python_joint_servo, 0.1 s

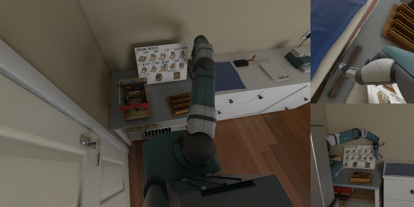R joints 22 76 35 69 170, 723 -276 885, 59 -12 -80, -78 16 -60, 0, tips 61 41 115, 20 47 121, 5 40 64. Torso joints 680. Base. Head -10 61. Camera 5 162 1615, 48 -8 -87, -17 -99 0
arm.servo_j([0.381, 1.320, 0.616, 1.208, 2.966])
arm.gripper.move(0.000)
arm.move_thumb(0.061, 0.041, 0.115)
arm.move_index(0.020, 0.047, 0.121)
arm.move_middle(0.005, 0.040, 0.064)
torso.move(0.680)
base.move(0.000, 0.000, 0.000)
head.move(-0.167, 1.058)

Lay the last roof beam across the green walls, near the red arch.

arm.servo_j([0.381, 1.314, 0.618, 1.212, 2.966])
arm.move_thumb(0.062, 0.041, 0.115)
arm.move_index(0.020, 0.048, 0.121)
arm.move_middle(0.005, 0.040, 0.063)
torso.move(0.660)
head.move(-0.164, 1.058)
